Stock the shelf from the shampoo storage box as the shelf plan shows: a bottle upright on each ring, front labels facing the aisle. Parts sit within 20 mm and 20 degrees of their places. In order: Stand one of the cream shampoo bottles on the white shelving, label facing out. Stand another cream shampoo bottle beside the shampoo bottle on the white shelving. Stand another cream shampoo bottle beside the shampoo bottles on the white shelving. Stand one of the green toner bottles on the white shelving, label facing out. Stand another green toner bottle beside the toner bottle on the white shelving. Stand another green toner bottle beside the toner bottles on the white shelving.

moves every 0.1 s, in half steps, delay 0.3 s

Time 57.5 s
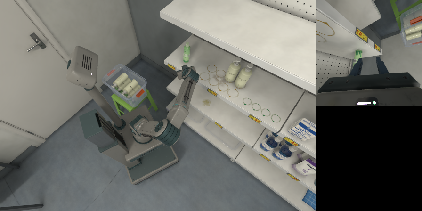C561 R517725434486567573405513471041e491679310

R378550521482446489500e520488574
R379550519482446487500
R384552520483446484500
R386552520487446482500
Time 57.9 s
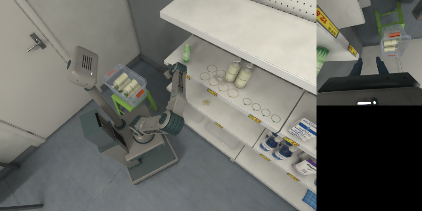C561 R490735440467577554424513436041e496678320

R388552520489446479500
R390552519488448478500
R390552519490448475500
R392552519492448475500
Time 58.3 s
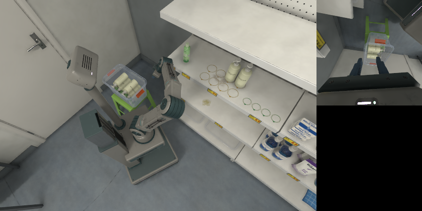C561 R464747445461588528460511409041e498674344

R392552519496448472500
R392550519498450472500
R389550517499452470500
R392548519501452469500
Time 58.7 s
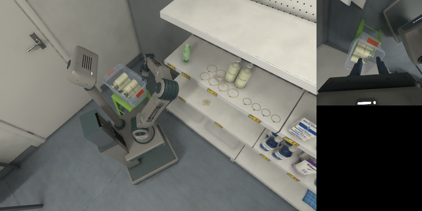C561 R444757449469594511493509401041e493672362

R392548519505450469500
R392548521510450470500
R392548519511452470500
R392546521513454470500
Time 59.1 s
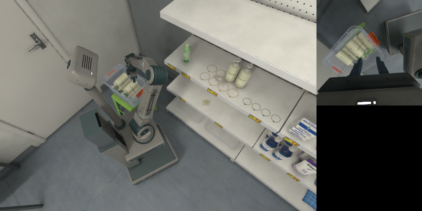C561 R422768453488599502529505404041e479673385

R398544520516456471500e404536574
R406540519516458475500
R423530514515466481500
R443520511512476488500
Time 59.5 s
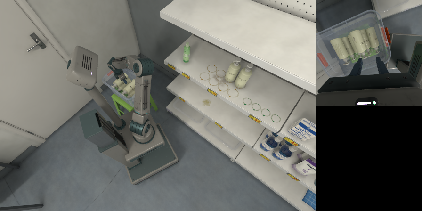C561 R398779458511599510563501422041e456680408

R471510507507488495500
hold
hold
R502500498500500500500
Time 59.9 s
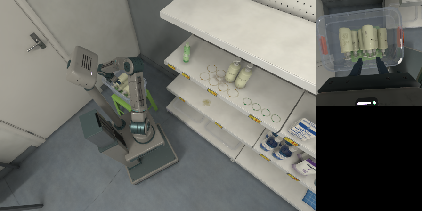C561 R385784461518596521576500435041e444684414

R500504498
R502528500495500505500
R504556501487500510500
R509588505480500515500
